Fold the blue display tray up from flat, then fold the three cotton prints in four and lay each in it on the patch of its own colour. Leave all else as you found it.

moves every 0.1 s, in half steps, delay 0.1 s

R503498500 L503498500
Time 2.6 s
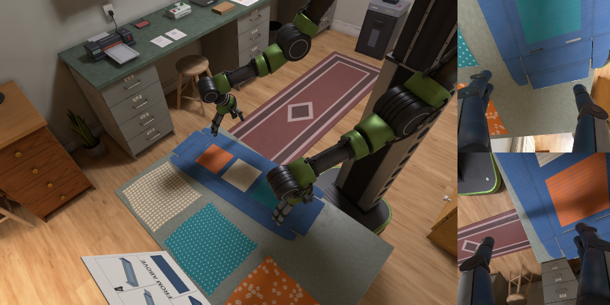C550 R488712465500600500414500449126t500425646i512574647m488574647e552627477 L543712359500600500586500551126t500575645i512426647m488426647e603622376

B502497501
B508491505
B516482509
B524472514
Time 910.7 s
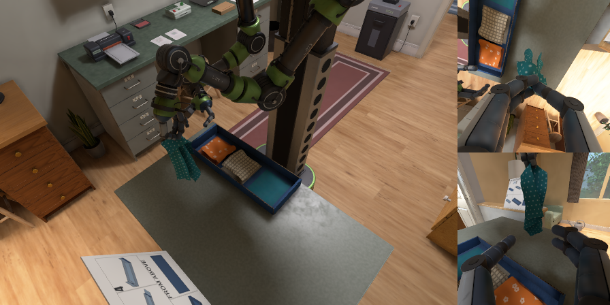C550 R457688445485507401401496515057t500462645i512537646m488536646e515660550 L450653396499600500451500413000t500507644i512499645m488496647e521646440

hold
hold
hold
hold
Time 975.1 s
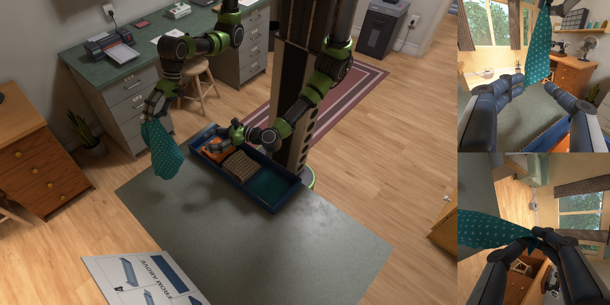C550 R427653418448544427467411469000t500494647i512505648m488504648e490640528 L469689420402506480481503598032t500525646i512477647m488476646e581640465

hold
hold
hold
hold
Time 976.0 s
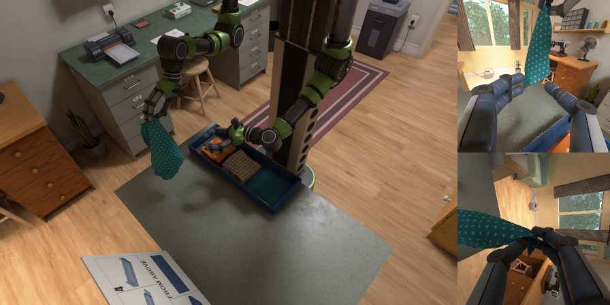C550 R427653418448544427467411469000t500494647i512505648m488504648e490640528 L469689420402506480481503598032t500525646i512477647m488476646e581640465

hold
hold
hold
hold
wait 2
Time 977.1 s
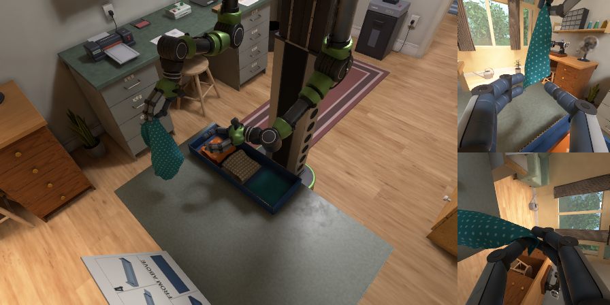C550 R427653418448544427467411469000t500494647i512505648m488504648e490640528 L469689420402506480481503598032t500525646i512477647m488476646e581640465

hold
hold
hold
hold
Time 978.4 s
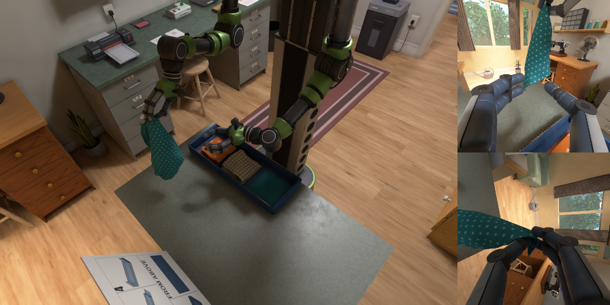C550 R427653418448544427467411469000t500494647i512505648m488504648e490640528 L469689420402506480481503598032t500525646i512477647m488476646e581640465

hold
hold
hold
hold
R497500503509494508500
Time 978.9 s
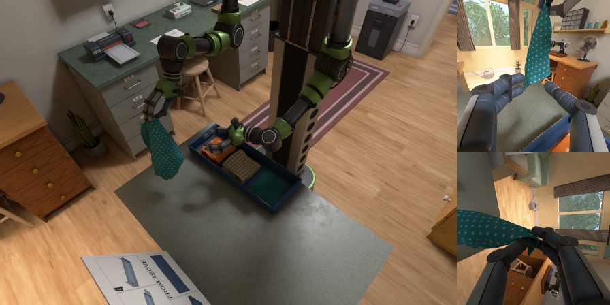C550 R427653418448544427467411469000t500494647i512505648m488504648e490640528 L469689420402506480481503598032t500525646i512477647m488476646e581640465

R496500501519486516500
R494498500525482521500
R494500500528480524500
R493500498528480524500
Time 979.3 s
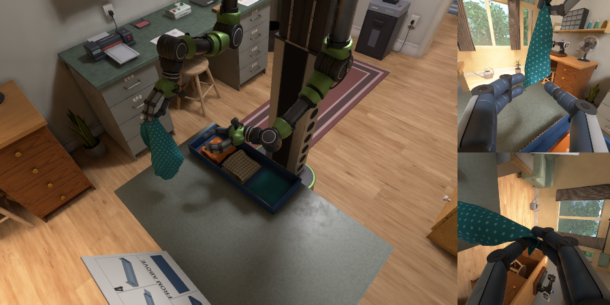C550 R426653418450548428479412457000t500494647i512505648m488504648e489640525 L469689420402506480481503598032t500525646i512477647m488476646e581640465

R493498498529478525500
R493498498529478525500
R494498500529478525500
R494498500529480525500
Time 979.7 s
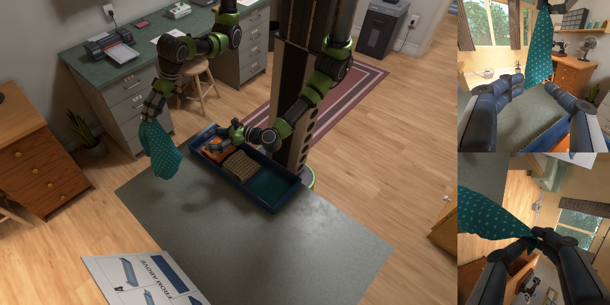C550 R425652417452552430497419442000t500494646i512505648m488504648e488639522 L469689420402506480481503598032t500525646i512477647m488476646e581640465

R494498500529480525500
R493500498529480525500
R493500498529480525500
R493498498529480525500
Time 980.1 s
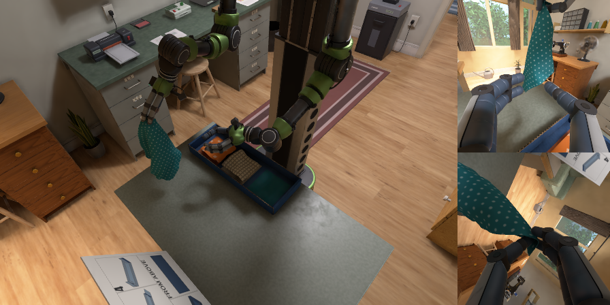C550 R425652416452557433515430430000t500494646i512505647m488504648e487638518 L470689420402506480481503598032t500525646i512477647m488476646e581640465

R494498500529480525500
R496498498529478525500
R494498500528478524500
R495498497528478524500
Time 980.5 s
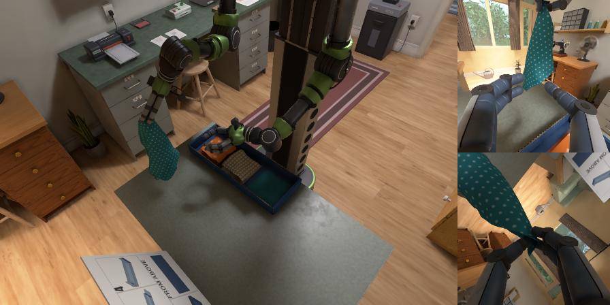C550 R424651415452561437532445423000t500494646i512505647m488504648e487638516 L469689420402506480481503598032t500525646i512477647m488476646e581640465

R493500498528480524500
R493500498529480525500
R494500500528480526500
R496498498528478526500
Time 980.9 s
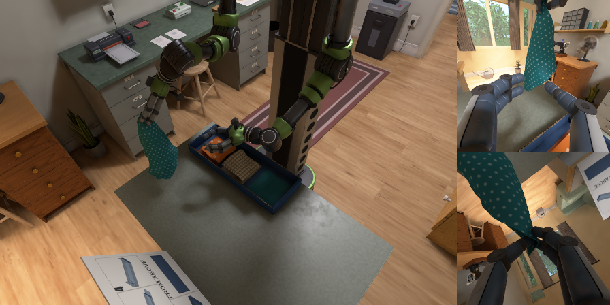C550 R423651415450564441547463420000t500494646i512504647m488504648e487637514 L469689420402506480481503598032t500525646i512477647m488476646e581640465

R496500498529478525500
R494498500529480525500
R494498500529480525500
R495498497529480525500
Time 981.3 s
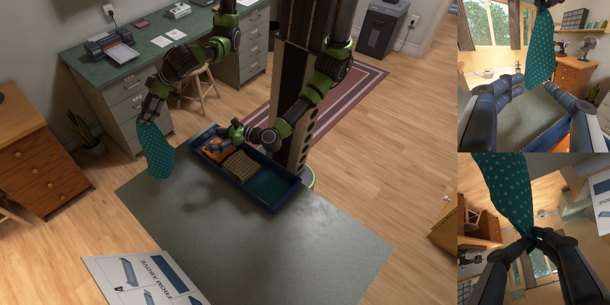C550 R422650414448566446560483422000t500494646i512504647m488504648e488637513 L470689421402506480481503598032t500525646i512477647m488476646e581640465

R495500497529478525500
R493500498528478526500
R494500500526480525500
R496500501518486519500
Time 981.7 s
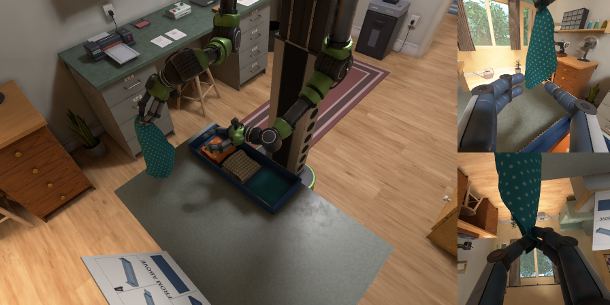C550 R422650413445567450570505429000t500494646i512504647m488504648e488637512 L469689420402506480481503598032t500525646i512477647m488476646e581640465

R497500503511492509500
hold
hold
hold
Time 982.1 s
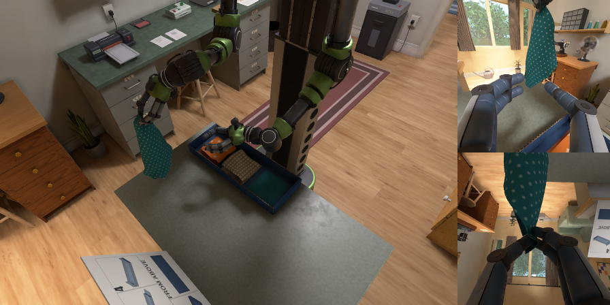C550 R421650413444567451572511432000t500494646i512504647m488504648e488637512 L470689420402506480481503598032t500525646i512477647m488476646e581640465

hold
hold
hold
hold
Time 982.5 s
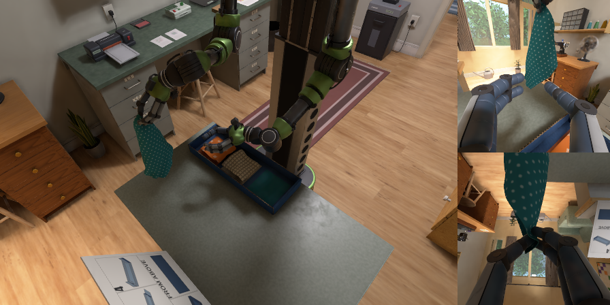C550 R421650413444567451572511432000t500494646i512504647m488504648e488637512 L470689420402506480481503598032t500525646i512477647m488476646e581640465

hold
hold
hold
hold
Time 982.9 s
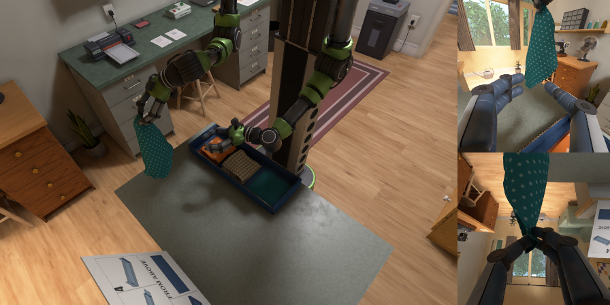C550 R421650413444567451572511432000t500494646i512504647m488504648e488637512 L469689420402506480481503598032t500525646i512477647m488476646e581640465

hold
hold
hold
hold
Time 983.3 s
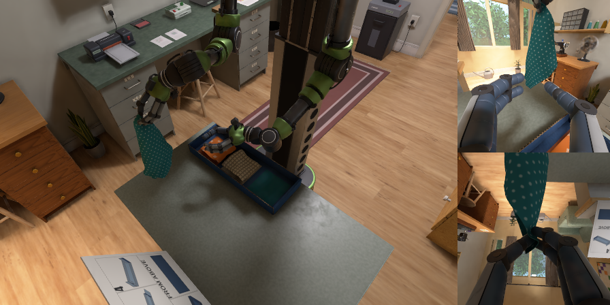C550 R421650413444567451572511432000t500494646i512504647m488504648e488637512 L470689420402506480481503598032t500525646i512477647m488476646e581640465

hold
hold
hold
hold
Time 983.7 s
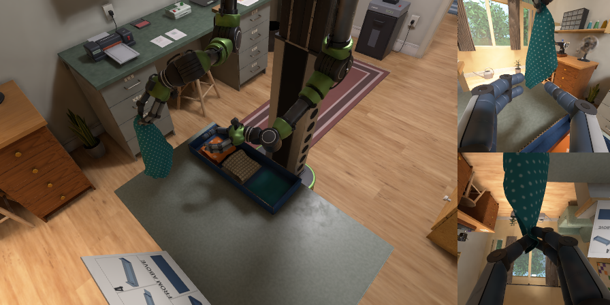C550 R421650413444567451572511432000t500494646i512504647m488504648e488637512 L470689420402506480481503598032t500525646i512477647m488476646e581640465

hold
hold
hold
hold
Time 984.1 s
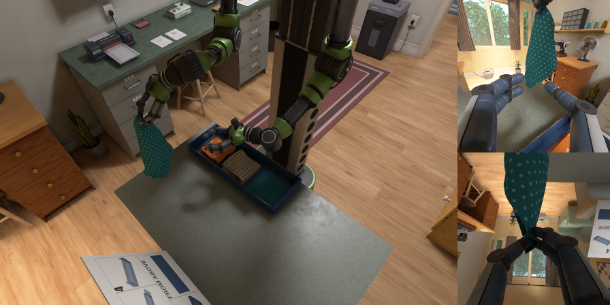C550 R421650413444567451572511432000t500494646i512504647m488504648e488637512 L470689420402506480481503598032t500525646i512477647m488476646e581640465

hold
hold
hold
hold
R504498505500486500500 L502498496500504500500
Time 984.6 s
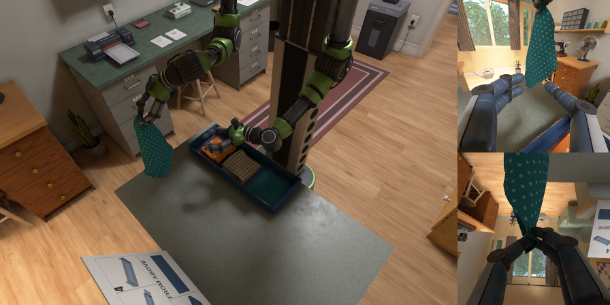C550 R421650413444567451572511432000t500494646i512504647m488504648e488637512 L470689420402506480481503598032t500525646i512477647m488476646e581640465

R508496506500474497500 L507494486500506500500
R511494507500464497500 L512490477500508500500
R514494507500460497500 L513488476499510498500
R514492507500458497500 L513488476499510498500
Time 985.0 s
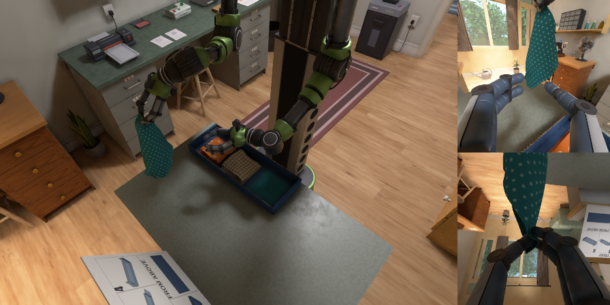C550 R423649413453568443582510444000t500494646i512504647m488504648e489638517 L471688417401506484485503599032t500525646i512477647m488476646e580641465

R514492507500458497500 L515490474499510498500
R512490505500458497500 L515490474500510500500
R512492505500458497500 L515490474500510500500
R512492505500456497500 L512488474500510500500
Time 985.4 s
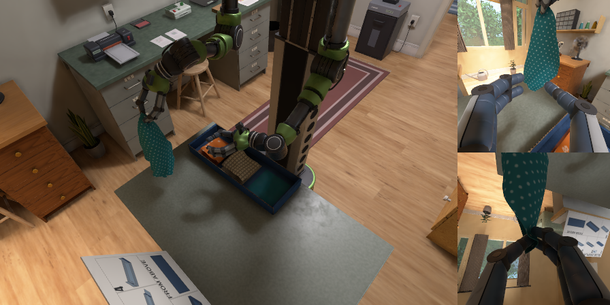C550 R426647413469569435593509465000t500494646i512504647m488504648e490639523 L474686413401507490490503599032t500525646i512477647m488476646e577641464

R512492505500456497500 L512488474500510500500
R512492505500458497500 L513488476500510500500
R512490505500458497500 L515488474499510498500
R512492505500458497500 L515488474499510498500
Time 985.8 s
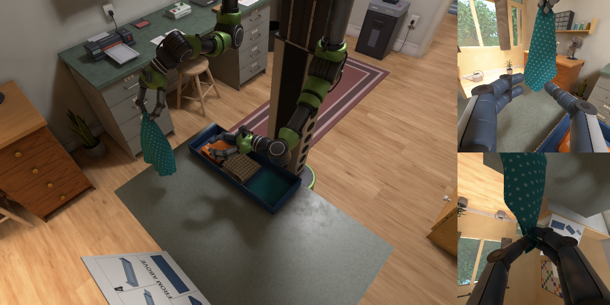C550 R429646413486569429599507487000t500494646i512504647m488504648e490640525 L476684408400507496496503600032t500525646i512477647m488476646e574641461

R512492505500458497500 L515490474499510498500
R514492504499458498500 L515490474500510500500
R517492504499458498500 L514488473500510500500
R520492504500458497500 L513488476500510500500
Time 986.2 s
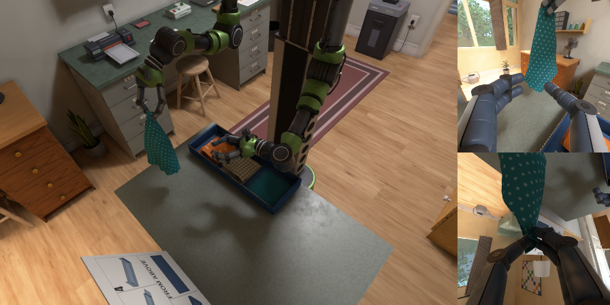C550 R432644413503570428599506510000t500494646i512504647m488504648e489640526 L479682404400507501502503600032t500525646i512477647m488476646e571641457

R522494505502458499500 L513488476500510500500
R522494505502458499500 L513488476500510500500
R524494503502456499500 L513490476500508500500
R522494505502456499500 L509492482497506500500
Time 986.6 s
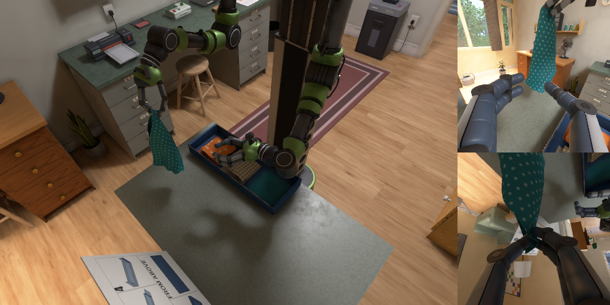C550 R436643413520570432594505533000t500494646i512504647m488504648e487639525 L482680399400507507507503600032t500525646i512477647m488476646e569641453

R524494503502456499500
R522494505502458499500
R524494503502458499500 L500500503500500500500
R524496503502458499500
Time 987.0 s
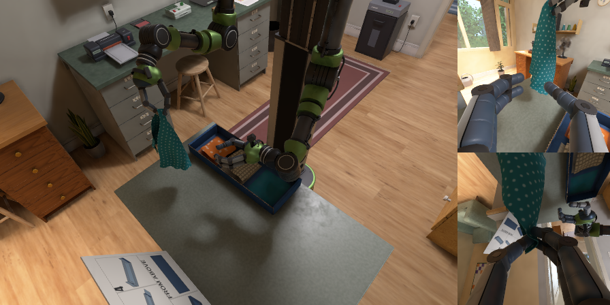C550 R441642413537571440582504557000t500494646i512504647m488504648e483639522 L482679398401507508508504600032t500525646i512477647m488476646e569641452

R523494502500458497500
R523496502500458497500
R523494502502458499500
R524496503502458499500
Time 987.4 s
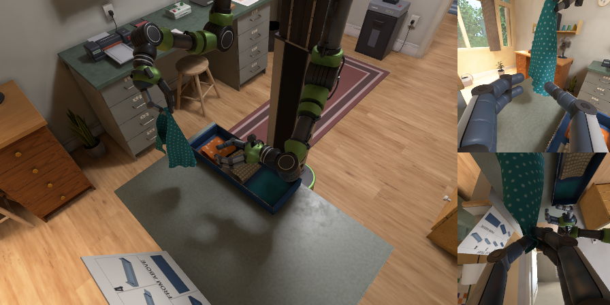C550 R445641413549571449569503572000t500494646i512504647m488504648e479637518 L483679398401507508508504600032t500525646i512477647m488476646e569641452

R524494503502460499500
R517496504502470499500
R508498504
hold
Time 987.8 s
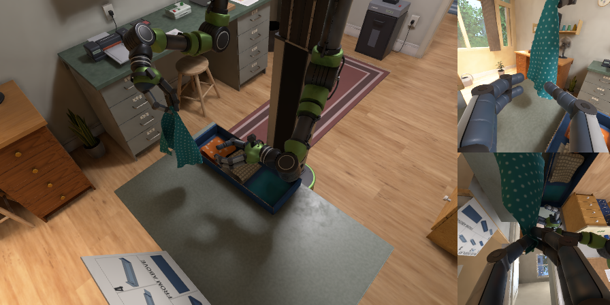C550 R448640413558571459555503583000t500494646i512503647m488504648e475635515 L483679398401507508508504600032t500525646i512477647m488476646e569641452

hold
hold
hold
hold
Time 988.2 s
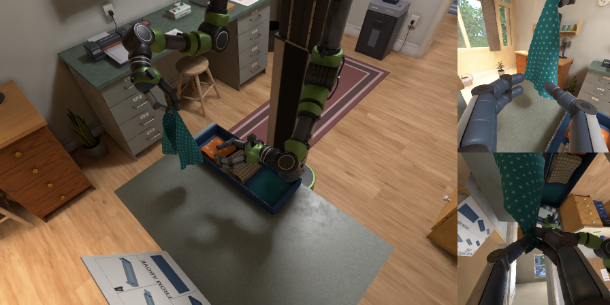C550 R449640413558571460555502584000t500494646i512503647m488504648e475635515 L483679398401507508508504600032t500525646i512477647m488476646e569641452

hold
hold
hold
hold
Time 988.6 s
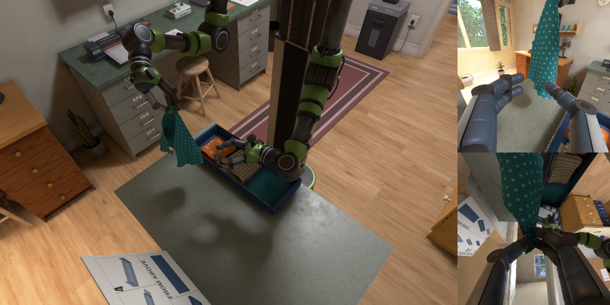C550 R449640413558571460555502584000t500494646i512503647m488504648e475635515 L483679398401507508508504600032t500525646i512477647m488476646e569641452

hold
hold
hold
hold
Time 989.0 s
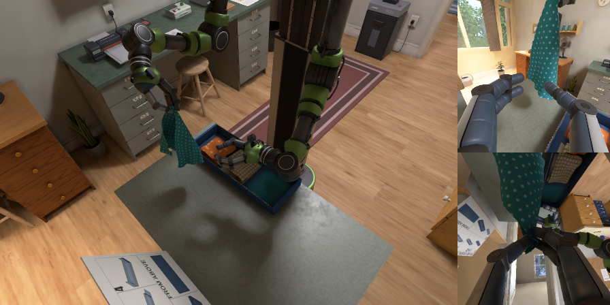C550 R449640413558571460555503584000t500494646i512503647m488504648e475635515 L483679398401507508508504600032t500525646i512477647m488476646e569641452

hold
hold
hold
hold
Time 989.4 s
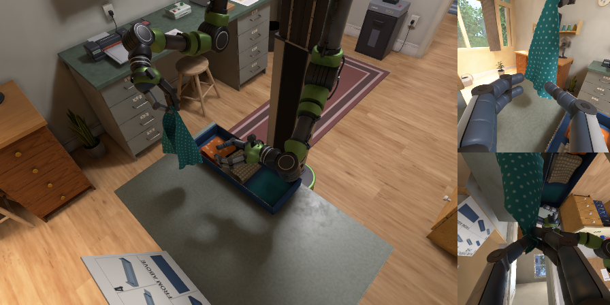C550 R449640413558571460555502584000t500494646i512503647m488504648e475635515 L483679398401507508508504600032t500525646i512477647m488476646e569641452

hold
hold
hold
hold
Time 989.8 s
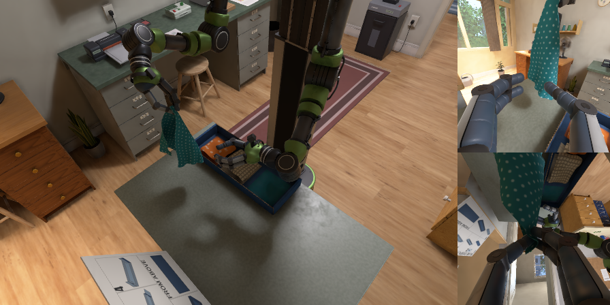C550 R449640413558571460555502584000t500494646i512503647m488504648e475635515 L483679398401507508508504600032t500525646i512477647m488476646e569641452

hold
hold
hold
hold
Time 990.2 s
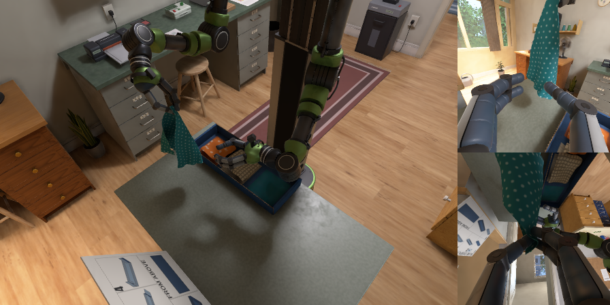C550 R449640413558571460555502584000t500494646i512503647m488504648e475635515 L483679398401507508508504600032t500525646i512477647m488476646e569641452

hold
hold
hold
hold
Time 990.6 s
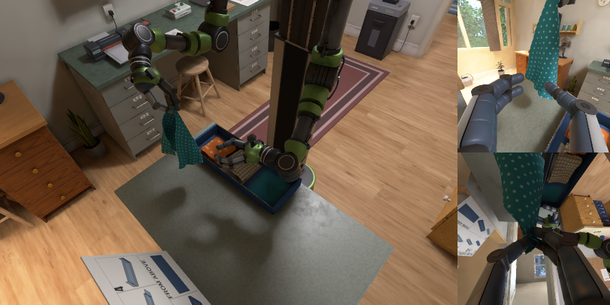C550 R449640413558571460555502584000t500494646i512503647m488504648e475635515 L483679398401507508508504600032t500525646i512477647m488476646e569641452

hold
hold
hold
hold
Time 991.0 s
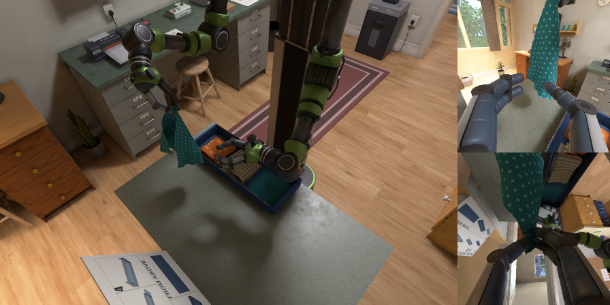C550 R449640413558571460555502584000t500494646i512503647m488504648e475635515 L483679398401507508508504600032t500525646i512477647m488476646e569641452

hold
hold
hold
hold
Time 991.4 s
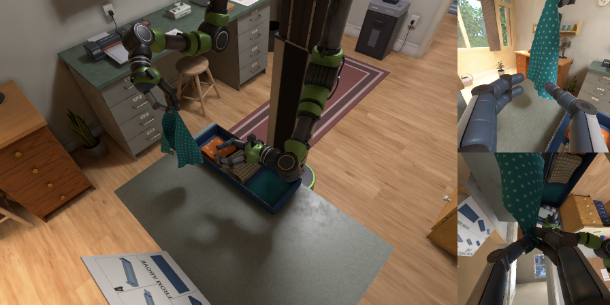C550 R449640413558571460555502584000t500494646i512503647m488504648e475635515 L483679398401507508508504600032t500525646i512477647m488476646e569641452

hold
hold
hold
hold
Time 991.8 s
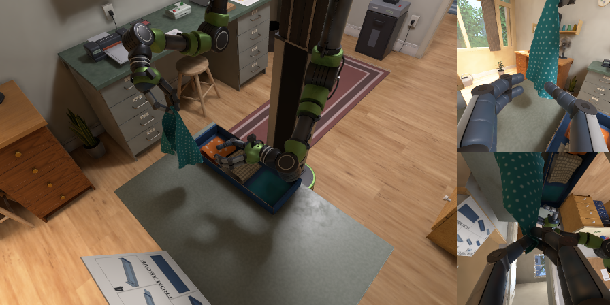C550 R449640413558571460555502584000t500494646i512503647m488504648e475635515 L483679398401507508508504600032t500525646i512477647m488476646e569641452

hold
hold
hold
hold
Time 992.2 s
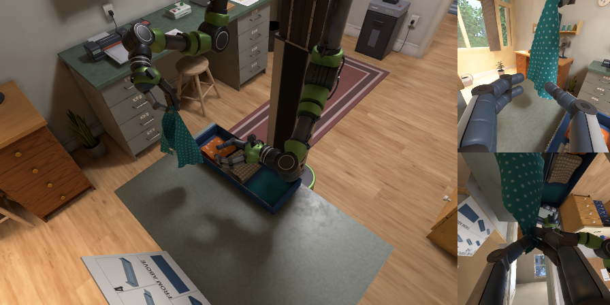C550 R449640413558571460555502584000t500494646i512503647m488504648e475635515 L483679398401507508508504600032t500525646i512477647m488476646e569641452

R488504508500514497500 L501502507
R477508509502528496500 L504506507499498498500
R469510513502538493500 L508508509500496497500
R466510513502544493500 L508508509500494497500
R465510514502544493500 L509508511500494497500
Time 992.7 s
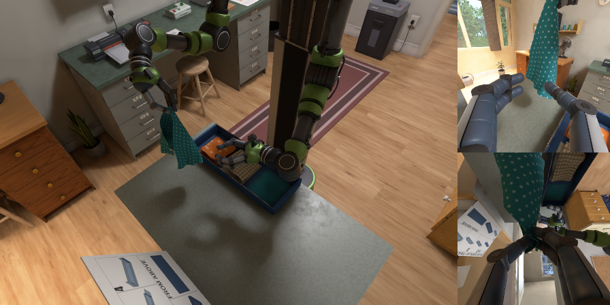C550 R445641414554570453566500575000t500494646i512504647m488504648e478636518 L483680398401508507507504600032t500525646i512477647m488476646e569641453

R463510513503546495500 L508510509500494497500
R463510513503546495500 L509510508
R465510511505546493500 L509510508500496497500
R465510511502544493500 L509510508500496497500
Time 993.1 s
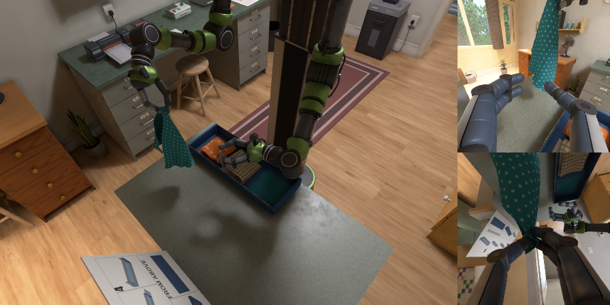C550 R440642415543569441583497556000t500494646i512504647m488504648e481638521 L485681399400509504504503600032t500525646i512477647m488476646e571641456

R465510511502544493500 L508510509499494496500
R463510513503546495500 L508510509
R463510513503546495500 L508510509500494497500
R463510513503546495500 L508508509500494497500
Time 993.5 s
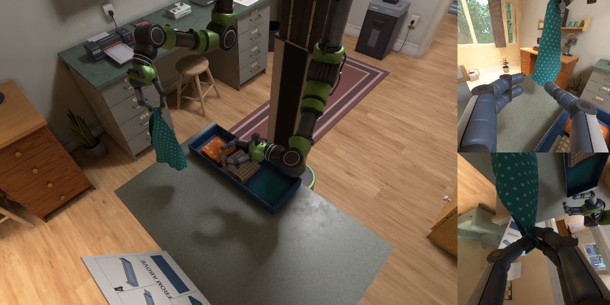C550 R434643416530569434594492534000t500494646i512504647m488504648e483639523 L487683400401510501501503600032t500525646i512477647m488476646e572641458

R465510511502546493500 L508510509
R466512513504546492500 L508510509499494498500
R468512512502544493500 L508510509499494498500
R470512515501544492500 L508510509500494497500
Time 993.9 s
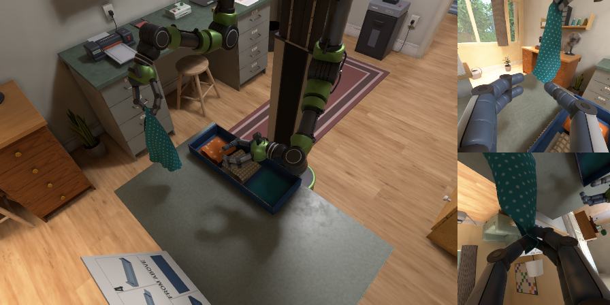C550 R428645417513569428599488506000t500494646i512504647m488504648e485639524 L489684401401512498498503600032t500525646i512477647m488476646e573641461

R472512516498544491500 L508508509500496497500
R476514518497546490500 L509510511500496497500
R476514518497546490500 L508508509500496497500
R476514518497544490500 L508510509499494496500
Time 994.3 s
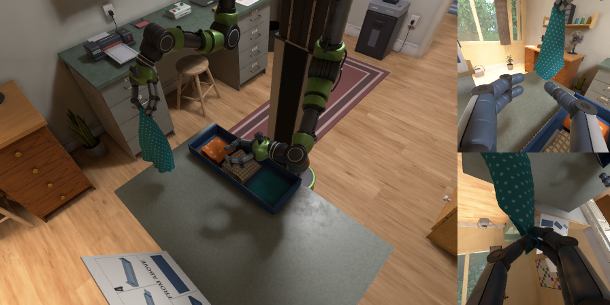C550 R424646419500567426597483485000t500494646i512504647m488504648e487640525 L490686401401513496496503600032t500525646i512477647m488476646e574641463

R476514518498544491500 L508508509
R476514518498544491500 L508510509500494497500
R476514518497544490500 L508510509500494497500
R475514516495544491500 L508510509
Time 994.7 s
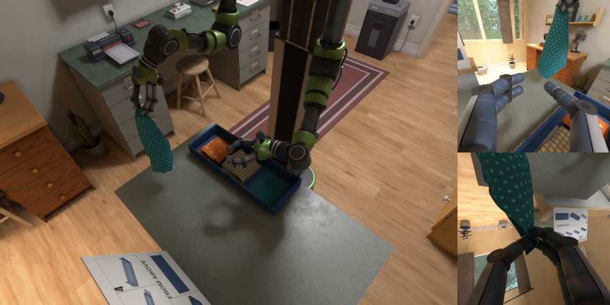C550 R419648422484566427589477459000t500494646i512505647m488504648e488640525 L492687402401515492492503600032t500525646i512477647m488476646e575641465

R476514515495546491500 L508510509499496498500
R476514515497546490500 L508510509499496498500
R476512515497546490500 L508510509500494497500
R476512515497544490500 L508510509500494497500
